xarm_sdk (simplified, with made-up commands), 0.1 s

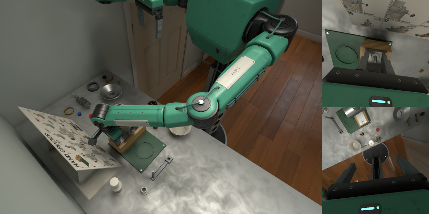R 419 -70 511, 0 0 -100, 0 -100 0, 110. L 702 42 96, -8 -2 -100, 26 -97 0, 33. Base. Camera 786 509 864, -38 -51 -77, -81 58 2
right.set_servo_cartesian([418.6, -69.7, 510.6, 180.0, 0.1, 0.0])
right.set_gripper_position(850)
left.set_servo_cartesian([701.6, 42.0, 95.8, 179.9, 4.5, 15.0])
left.set_gripper_position(257)
base.move(0.0, 0.0, 0.0)

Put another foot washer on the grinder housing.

right.set_servo_cartesian([439.3, -78.5, 483.7, 180.0, 0.1, 0.0])
right.set_gripper_position(765)
left.set_servo_cartesian([706.3, 43.6, 121.5, 179.9, 4.5, 15.0])
left.set_gripper_position(258)
